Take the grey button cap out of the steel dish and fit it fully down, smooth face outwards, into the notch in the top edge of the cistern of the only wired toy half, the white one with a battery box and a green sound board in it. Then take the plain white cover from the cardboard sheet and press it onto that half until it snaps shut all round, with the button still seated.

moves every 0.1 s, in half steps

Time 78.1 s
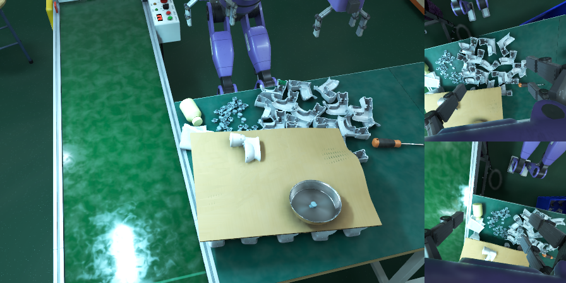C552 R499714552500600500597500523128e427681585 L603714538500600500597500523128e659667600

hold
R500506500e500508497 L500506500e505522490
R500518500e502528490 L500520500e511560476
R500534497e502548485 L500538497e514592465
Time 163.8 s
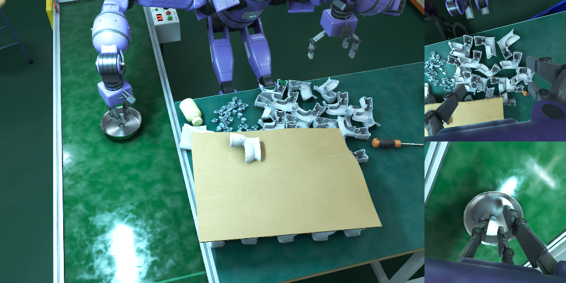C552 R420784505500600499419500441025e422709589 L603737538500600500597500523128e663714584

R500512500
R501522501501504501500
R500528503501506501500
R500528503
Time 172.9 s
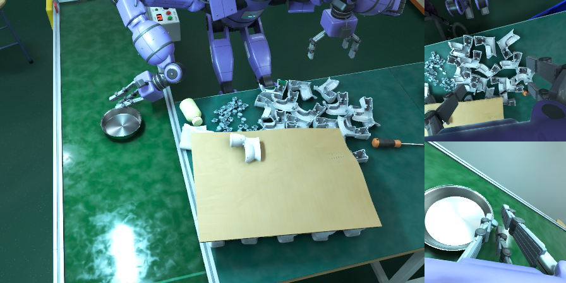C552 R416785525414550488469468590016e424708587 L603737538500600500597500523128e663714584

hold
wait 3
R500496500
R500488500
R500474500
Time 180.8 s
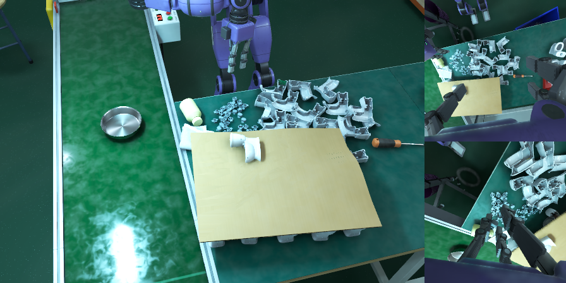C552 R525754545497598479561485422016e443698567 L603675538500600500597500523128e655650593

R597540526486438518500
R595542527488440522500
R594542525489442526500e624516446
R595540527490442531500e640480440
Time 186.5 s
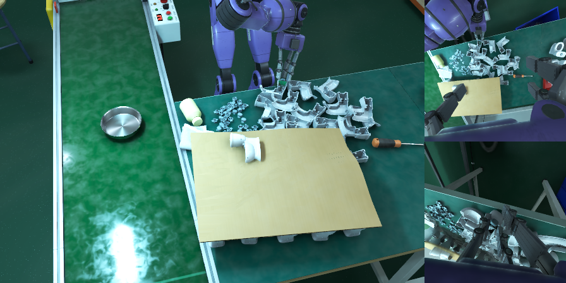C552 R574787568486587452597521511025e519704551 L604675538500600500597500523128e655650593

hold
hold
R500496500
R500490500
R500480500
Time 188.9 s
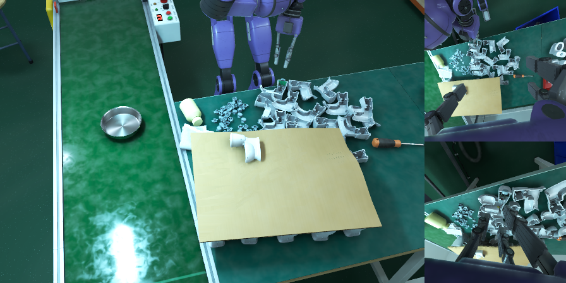C552 R568763561487590459596501472025e503689545 L603675538500600500597500523128e655650593

R438480489503564468500
R437480487503566468500
R437482487504566472500
R438480489505566476500
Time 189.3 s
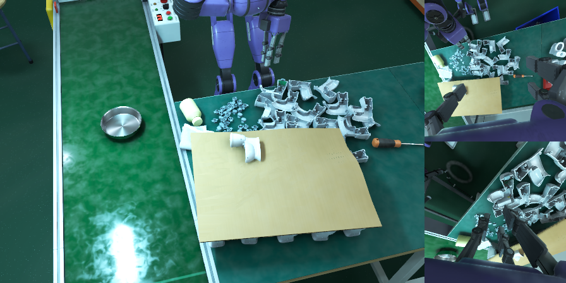C552 R553758559492594467564480426025e480691547 L603675538500600500597500523128e655650593

R438480489507568478500
R440480487505568479500
R438480489507568480500
R438480489508568479500
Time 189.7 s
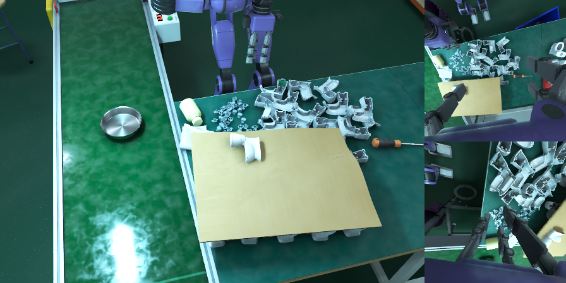C552 R542754556493597475521477405025e461689553 L603675538500600500597500523128e655650593

R437480487508568479500e417470543
R437478487506570483500e424470542
R440478487508570488500e433480542
R438480489509570489500
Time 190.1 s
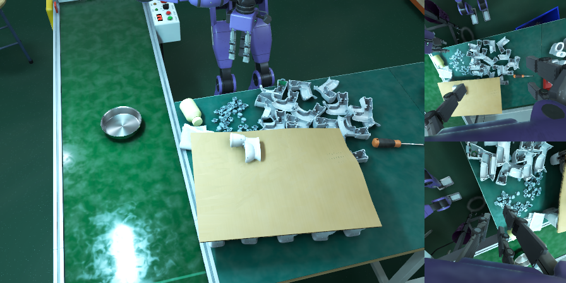C552 R526749553496599484461484409025e444684563 L603675538500600500597500523128e655651593

R437478487510570491500
R438480489512570492500
R438480489510570493500
R440478487507570493500
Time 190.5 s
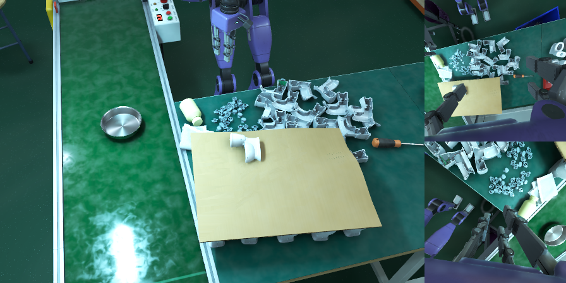C552 R512744551497600494419494442025e432676573 L603675538500600500597500523128e655650593

R438478486507570493500
R434478484503570494500
R431476481496570498500
R431474481492570500500
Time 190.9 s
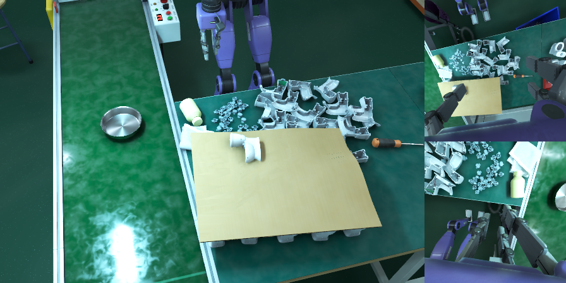C552 R498739547499600497400499491025e423665585 L603675538500600500597500523128e655650593

R430474480489570499500
R427474480489572502500
R429472478489572502500
R429472478489570502500
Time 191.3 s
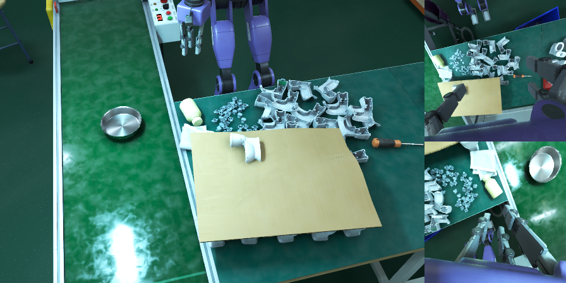C552 R483733543495599490410500545025e419653597 L603675538500600500597500523128e655650593

R429474478487570501500
R430474480487570501500
R429474481486570499500
R429474481483570494500
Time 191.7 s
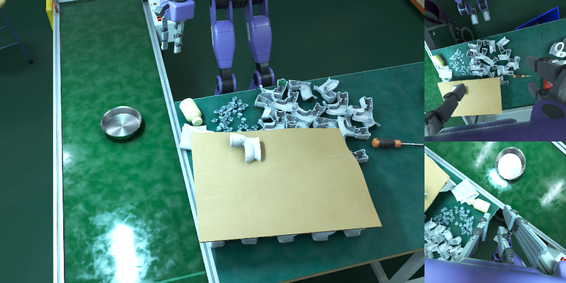C552 R467727538488598485446507584025e418643606 L603675538500600500597500523128e655650593

R429472478481568491500e501458548
R429472478481568491500
R429472478479568489500
R429474481479568489500
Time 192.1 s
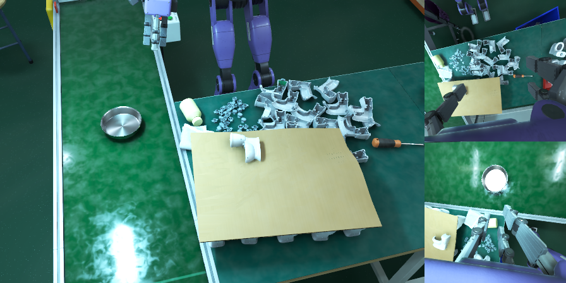C552 R451721534486596477496523597025e419634616 L603675538500600500597500523128e655650593

R430472480478568490500
R433474480479566492500
R436476480482560492500
R451482485485546492500
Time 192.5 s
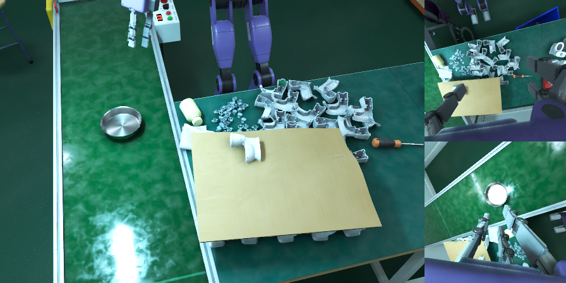C552 R437716529480594471543535583025e420629621 L603675538500600500597500523128e655650593

R468488491490530495500
R483494496496516498500
R496498498
hold
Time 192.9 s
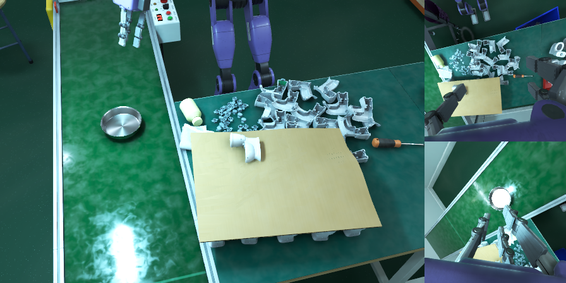C552 R432714528478593470556537574025e421628622 L603675538500600500597500523128e655650593

hold
hold
R500506500e501506499 L500508500e501506499
R500518500e507506496 L501518499e502518496
R500528500e514508495 L500530497e505530493
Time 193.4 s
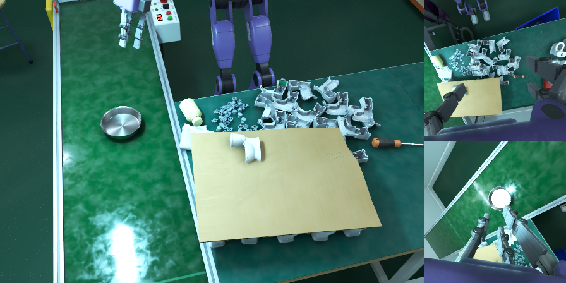C552 R432716528477593470556537574025e421629622 L604677538500600500597500522128e655652593

R501534499501500501500e520510495 L500534497501500501500e505534493
R501542501e523514493 L500542500e506542492
R500546500e523516493 L500546500e507544493
R500550500e522518494 L500548500e507544496
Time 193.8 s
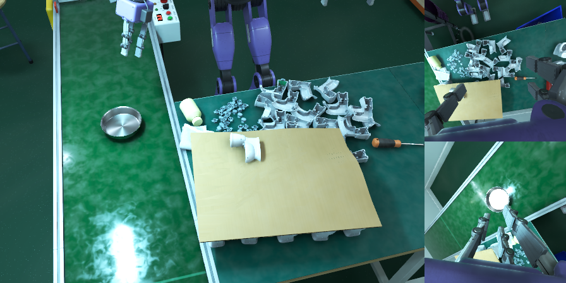C552 R432725528477593471556537574025e426632620 L604686537500600501597500523128e657661591

R500548500e522520494 L500548500e506544495
R500540500e519522497 L500542500e505542493
R500536500e517522498 L501538501e503540494
R500538500e516522496 L501538501e503540494
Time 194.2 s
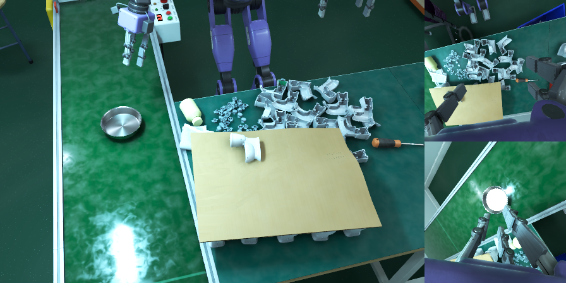C552 R432734528477593471556537574025e430637618 L604695537500600501597500522128e658671590

R500538500e516524496 L500536500e503538494
R500540500e517524495 L499540499e503540494
R500544500e516526494 L500542500e503542494
R500544500e516526494 L500542500e503542494
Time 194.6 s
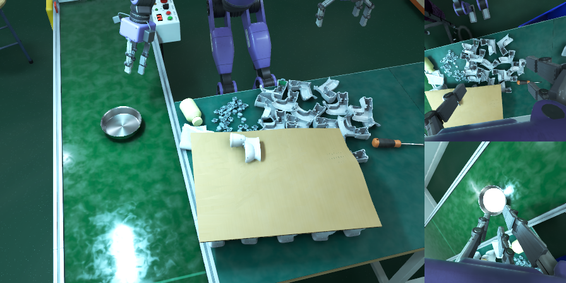C552 R432744528477593471556537574025e434643617 L604705537500600501597500523128e659680589

R500542500e516526494 L500544500e503544494
R500538500e516526494 L500540500e503542494
R500540500e516524494 L500540500e503540494
R500542500e516524491 L499542501e503540494
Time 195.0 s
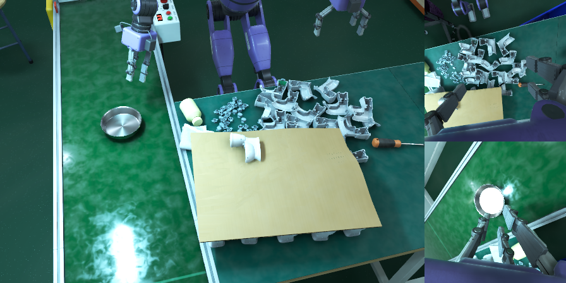C552 R432753528477593471556537574025e437649615 L604714537500600501597500523128e660689588

R500540500e516524494 L500540500e503540494
R501538499e514528495 L500538500e503540494
R500542500e510534496 L500540500e503542494
R500542500e503540500 L500542500e505542493
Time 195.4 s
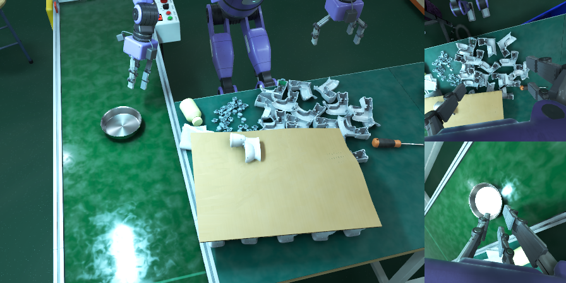C552 R432762528477593471556537574025e440655614 L603723537500600501597500522128e661698587

R500544500e494546503 L500544500e505544493
R499542499e490548507 L500542500499500499500e505542493
R500540500499500499500e488550508 L500540500e505540493
R500538500e490550509 L500536500e505538493
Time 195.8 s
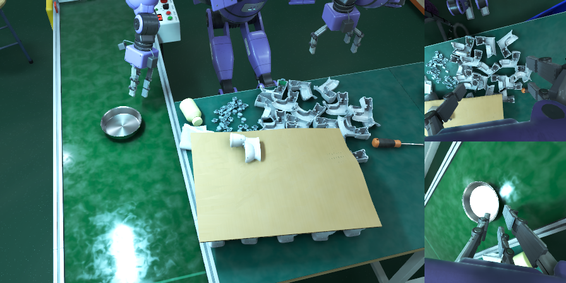C552 R432771528477593470556537574025e438665615 L604732537500600500597500523128e662707586

R500532500e492550512 L500530500e503536492
R500522500e494542514 L501522501e502530493
R499512501e497526511 L500512503e502516496
R499502501e497510506 L500502503
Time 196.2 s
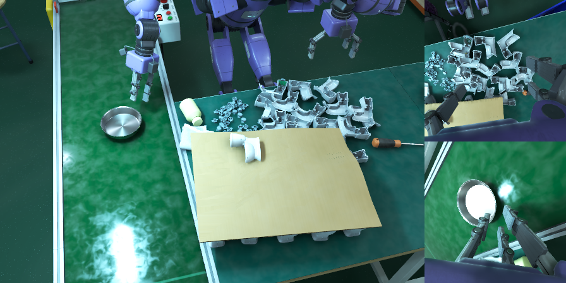C552 R432776528478593470556537574025e437674617 L604737537500600500597500522128e663713584

hold
hold
hold
hold
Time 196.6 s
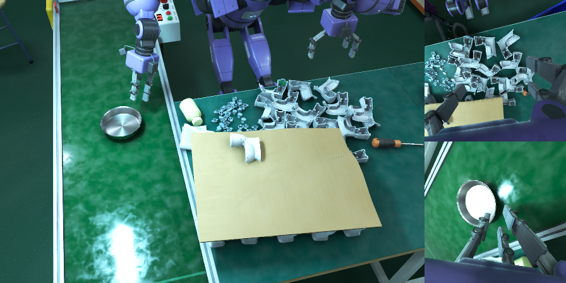C552 R432776528478593470556537574025e437674618 L604737538500600500597500522128e663713584

hold
hold
hold
R500508497e492508497
R497516494e483516494
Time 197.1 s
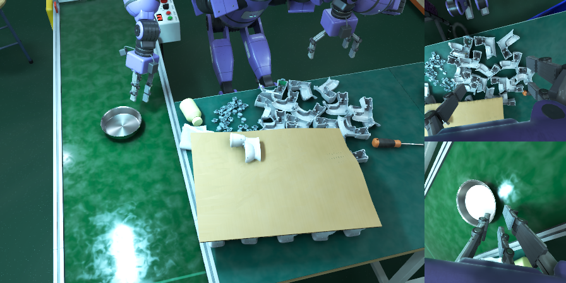C552 R432777528477593470556537574025e436675617 L604737538500600500597500522128e663713584

R493528490e477526486
R492538485e480526478
R491540484499498501500e486522472
R491538487
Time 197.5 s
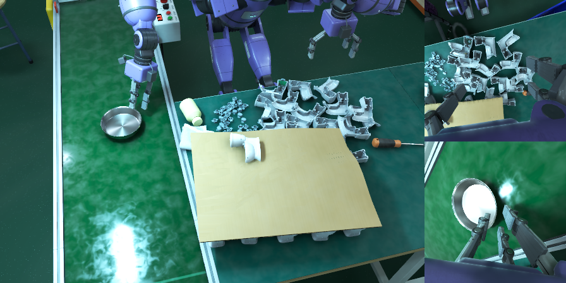C552 R430785525477593470555538574025e432680613 L604737538500600500597500522128e663713584

R493532490
R495526491
R495520494
R496514496
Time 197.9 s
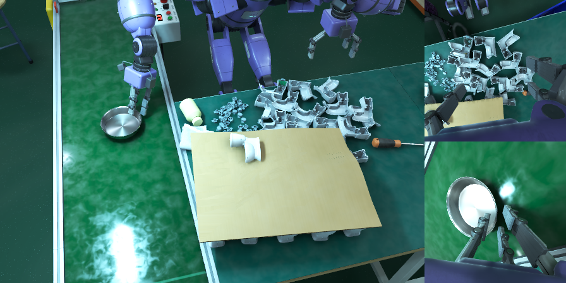C552 R429790523477592470555538574025e431683609 L604737538500600500597500522128e663713584

hold
hold
R500500500500500500475
hold
hold
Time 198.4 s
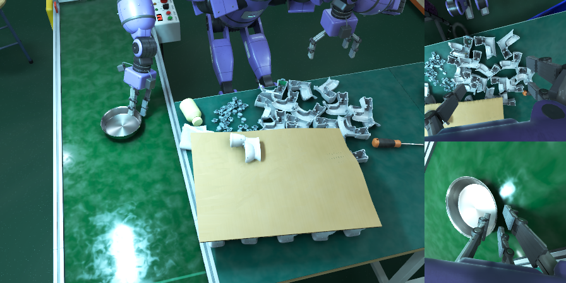C552 R429791523477592469555538574024e430683608 L604737538500600500597500522128e663713584

hold
hold
hold
hold
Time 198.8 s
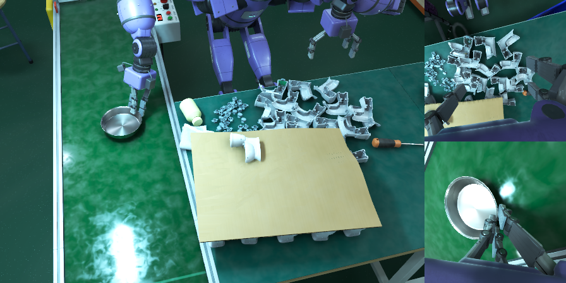C552 R429791523477593470555538574002e430683608 L604737538500600500597500522128e663713584

hold
Re494506505
Re485518511
Re480524513
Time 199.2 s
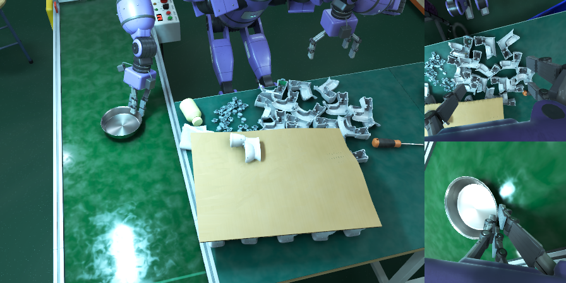C552 R429791523477593470555538574002e429685609 L604737538500600500597500522128e663713584

Re478526515
Re480528513
Re481528515
Re482528513
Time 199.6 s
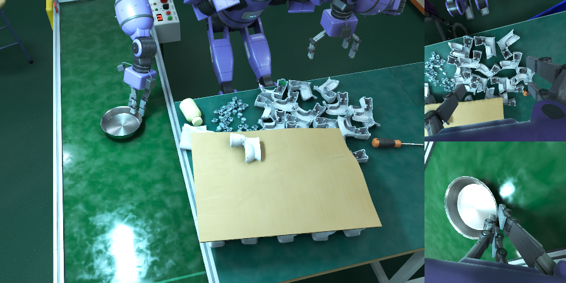C552 R429791523477593470555538574002e424691612 L604737538500600500597500522128e663713584

Re484526512
R500496500e487520509
R500490500
R500476500
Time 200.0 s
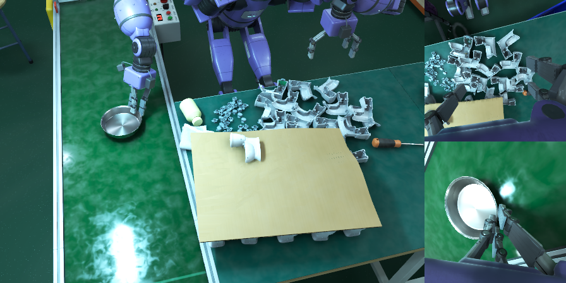C552 R429790523478593470555537575002e421696614 L603737538500600500597500522128e663713584

R501462501
R504446499
R510436496
R523432487499496501500
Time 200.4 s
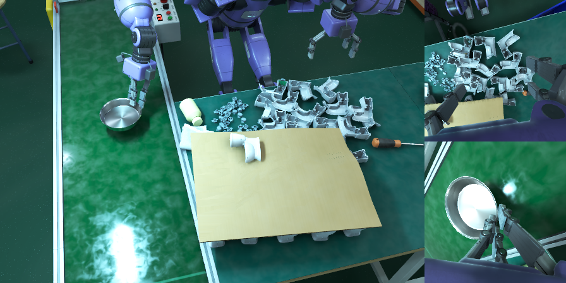C552 R431778522478593470555537575002e422694617 L603737538500600500597500522128e663713584

R545436475496490501500e497508494
R562440465496486501500e494516478
R570444461496484501500e495518464
R573446458496484501500 L500500500
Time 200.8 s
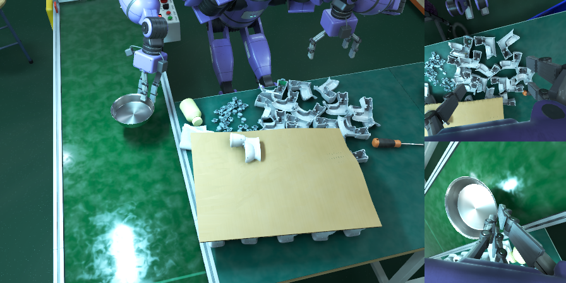C552 R444765515480592466547539579002e421696613 L603737538500600500597500522128e663713584

R576448458494484503500
R578454458494484503500
R581462456494482500500
R583472451494482500500
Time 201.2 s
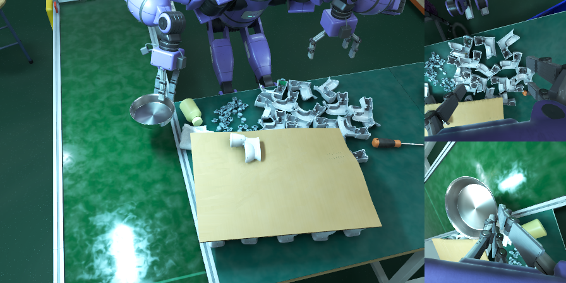C552 R461756505484591462536541583002e421702599 L603737538500600500597500522128e663713584

R586482452494482500500
R589488452493480501500
R589488452493480501500
R589488452493482501500
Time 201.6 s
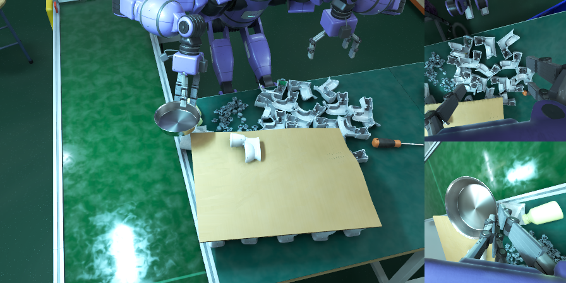C552 R481753495490590457524544586002e425713580 L603737538500600500597499522128e663713584

R589490452496482501500e542544413
R589490452496480501500
R591486452493480501500
R590490453493482501500
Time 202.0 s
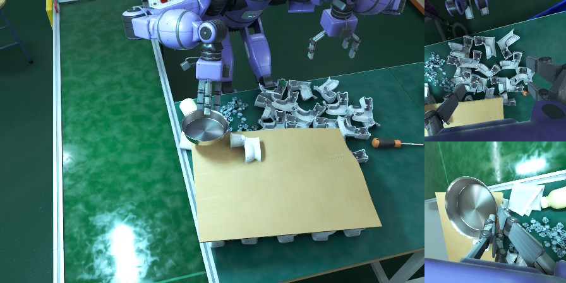C552 R500751484495588454511547588002e436722561 L603737538501600500597499522128e663713584

R589492452493482501500
R589496452494480500500
R589498452494480500500
R589500452492480500500
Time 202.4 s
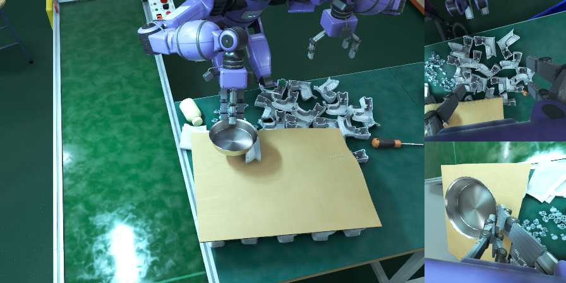C552 R520750473502587451498549587002e451728547 L603737538501600500597499522128e663713584

R590500453492482500500
R590500453493482501500
R590500450493480501500e567502466
R590500450494480500500
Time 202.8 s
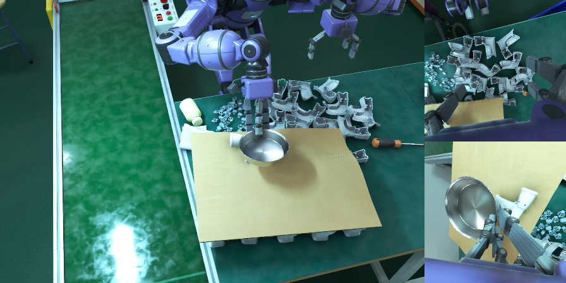C552 R539751463508586449485551585002e467730538 L603737538500600500597499522128e663713584

R587500450493482498500
R586500452492482500500
R580504451493484501500
R568506446494486500500
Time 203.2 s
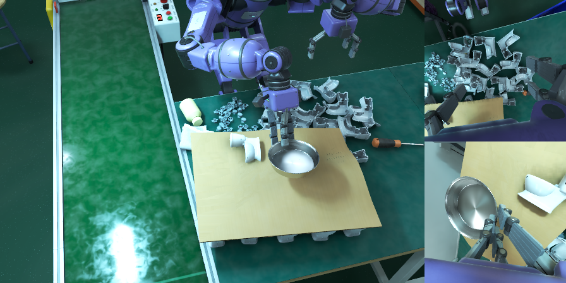C552 R558752452514585449474553581002e484730532 L603737538500600500597499522128e662713584

R549512441
R533518435496496498500
R524520435
R520520433
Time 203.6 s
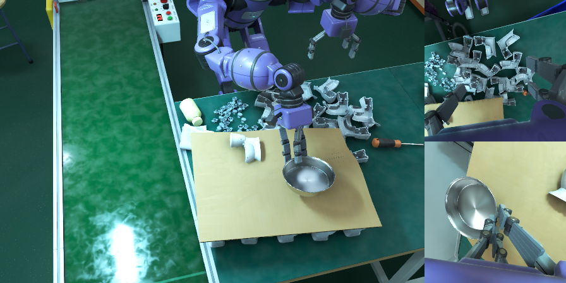C552 R566756438516585449471553580002e500729530 L603737538500600500597499522128e663713584

R520520433
R518522437
R515522448
R506520465
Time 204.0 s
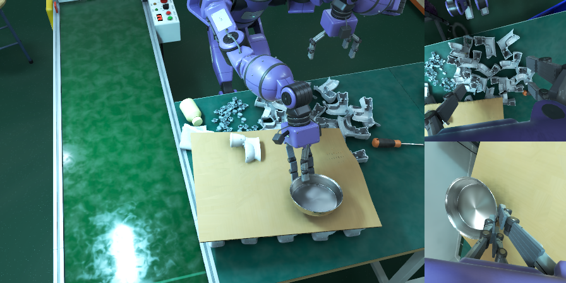C552 R570762427516585449471553580002e521726532 L604737538500600500597499522128e662713584

R501518480
R496516490496502498500
R499512496
R500508497499500499519
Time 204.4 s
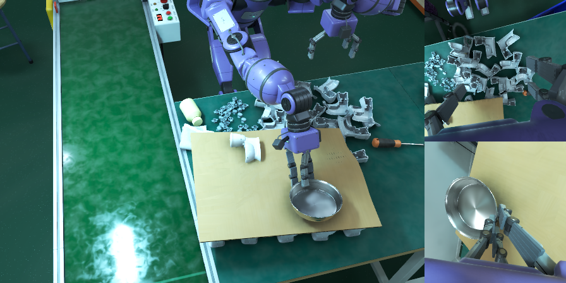C552 R570765425516584448472554579002e524727532 L603737538500600500597500522128e663713584

hold
hold
hold
hold
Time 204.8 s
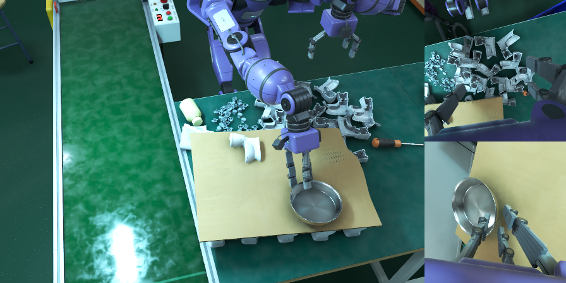C552 R570765425516584448472555579025e524727532 L603737538500600500597500522128e663713584

hold
hold
hold
R498494504
R495484510
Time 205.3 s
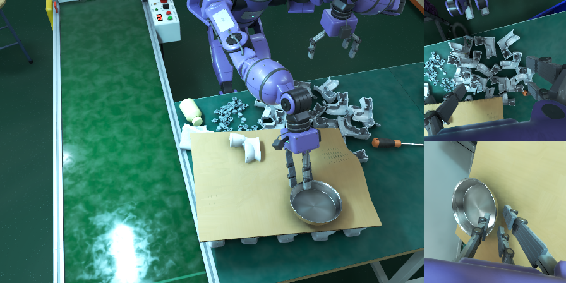C552 R570765425516584448472555579025e523728532 L604737538500600500597500522128e663713584

R492470518
R490460528
R486456535503502500500
R478458541506502500535
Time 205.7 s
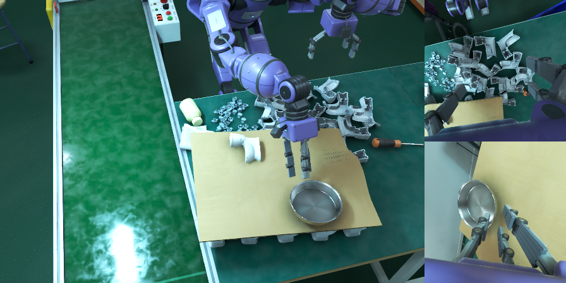C552 R568757431516584448473555579025e512727530 L603737538500600500597500522128e663713584

R466462552514506501500
R452470563521510502500
R442474572528514504500
R434478576531516504500
